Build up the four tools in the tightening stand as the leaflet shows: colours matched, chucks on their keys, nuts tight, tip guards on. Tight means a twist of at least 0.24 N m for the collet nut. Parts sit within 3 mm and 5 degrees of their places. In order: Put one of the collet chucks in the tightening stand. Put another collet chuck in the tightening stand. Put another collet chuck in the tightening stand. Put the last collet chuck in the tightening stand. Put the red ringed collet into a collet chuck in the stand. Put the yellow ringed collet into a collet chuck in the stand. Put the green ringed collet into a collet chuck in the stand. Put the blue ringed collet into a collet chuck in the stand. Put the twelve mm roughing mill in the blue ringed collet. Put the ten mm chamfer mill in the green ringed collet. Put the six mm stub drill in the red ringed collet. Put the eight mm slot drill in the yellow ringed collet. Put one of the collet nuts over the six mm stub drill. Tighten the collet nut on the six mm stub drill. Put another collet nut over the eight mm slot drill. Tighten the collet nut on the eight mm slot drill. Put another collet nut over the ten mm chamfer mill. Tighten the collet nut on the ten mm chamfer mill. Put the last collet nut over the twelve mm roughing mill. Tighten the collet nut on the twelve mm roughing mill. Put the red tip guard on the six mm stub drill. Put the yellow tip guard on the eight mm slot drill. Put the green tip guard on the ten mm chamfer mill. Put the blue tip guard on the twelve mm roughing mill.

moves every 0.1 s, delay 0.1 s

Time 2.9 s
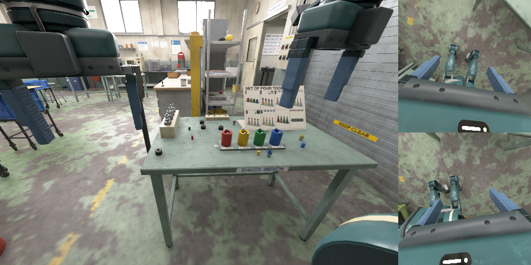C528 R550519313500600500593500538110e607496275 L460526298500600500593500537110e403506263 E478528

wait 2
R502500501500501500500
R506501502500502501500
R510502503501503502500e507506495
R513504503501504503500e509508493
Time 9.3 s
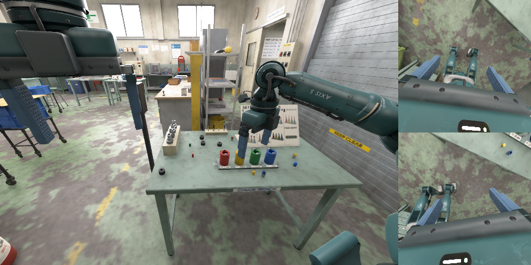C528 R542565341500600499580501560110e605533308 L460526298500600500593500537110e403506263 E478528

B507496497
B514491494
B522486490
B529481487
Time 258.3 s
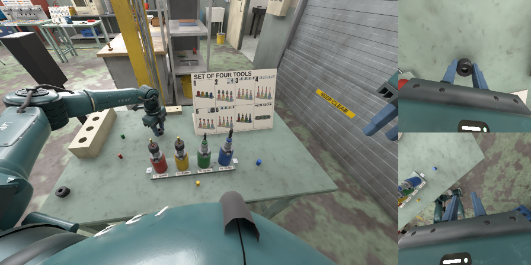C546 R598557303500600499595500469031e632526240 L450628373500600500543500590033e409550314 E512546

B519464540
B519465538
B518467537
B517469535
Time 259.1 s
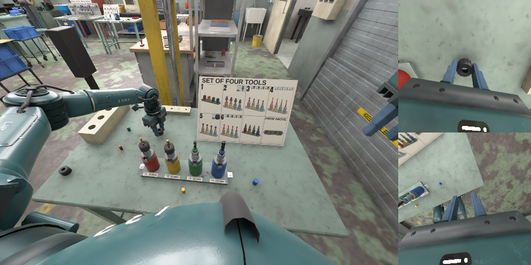C546 R598557303500600499595500469031e632526240 L450628373500600500543500590033e409550314 E512546

B510481521
B508484518
B507487514
B505490511
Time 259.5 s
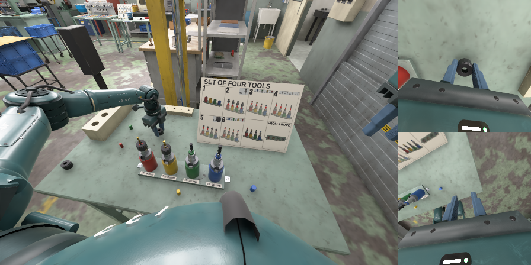C546 R598557303500600499595500469031e632526241 L450628373500600500543500590033e409550314 E512546

B503494507
B502497504
hold
hold
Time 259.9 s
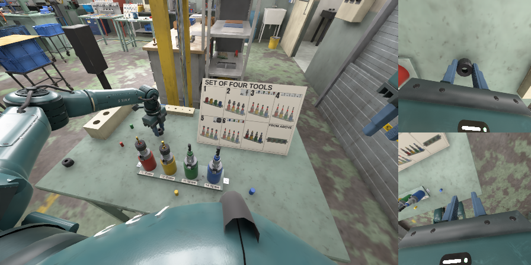C546 R598557303500600499595500469031e632526240 L450628373500600500543500590033e409550314 E512546

hold
L501499499500499500500
L503495495500493500500
L507490490500485500500
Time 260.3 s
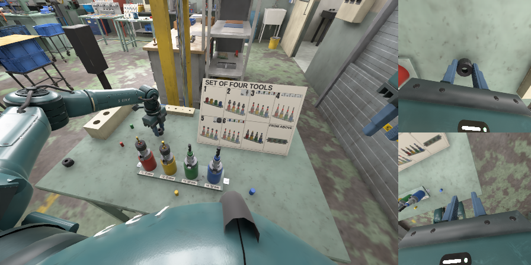C546 R598557303500600499595500469031e632526240 L450627372500600500540500592033e409549314 E512546

L513482483500475500500
L518476477500467500500
L521471472500459500500
L523468468499454500500
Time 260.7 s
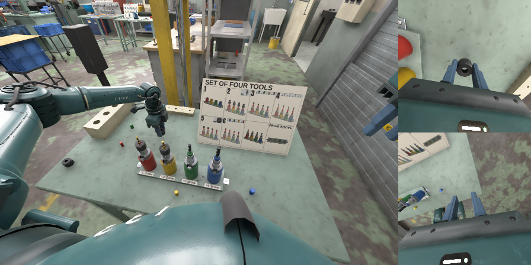C546 R598557303500600499595500469031e632526240 L457618362500600501494499600033e405545312 E512546

L525467468499452500500
L526467469499451500500e500485501
L525467468499451500500e501484501
L524466467500451500500e502485501
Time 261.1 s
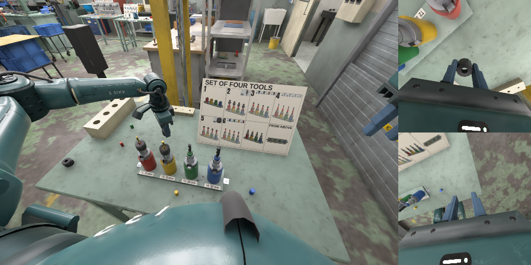C546 R598558303500600499595500469031e632526240 L468604349500600500430500572033e404539312 E512546

L524466467500451500500e504485502
L525466468499451500500e508485504
L526466469499451500500e512483506
L526468469499452500500e514482506
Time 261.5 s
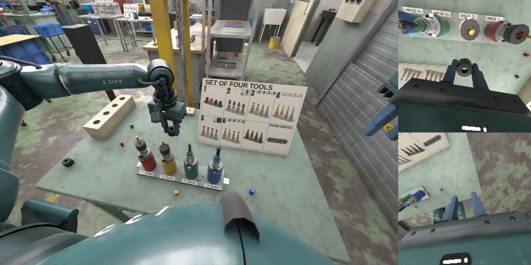C546 R598557303500600499595500469031e632525240 L478591337500600500401500517033e407532314 E512546

L525469470500453500500
L522471471500456500500
L519476475500463500500
L515486479499470500500
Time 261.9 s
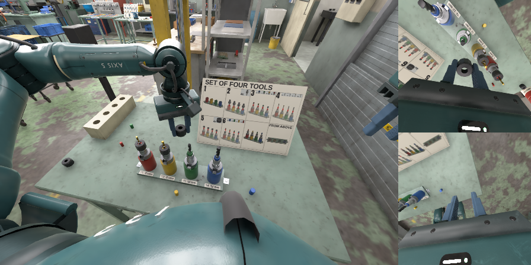C546 R598557303500600499595500469031e632526240 L488578324500600501412500453033e414524316 E512546

L511497485499477499500
L508505491500483499500
L504508496500489500500
L502507499500494500500
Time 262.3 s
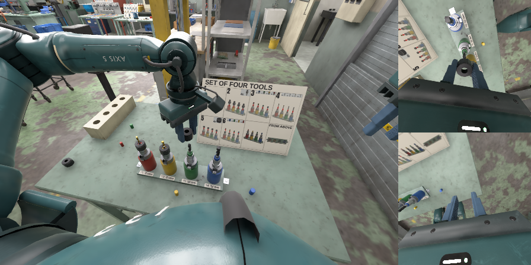C546 R598557303500600499595500469031e632526240 L492577319500600500431500428033e417523317 E512546

L500504500
hold
L500500500500500500500
hold
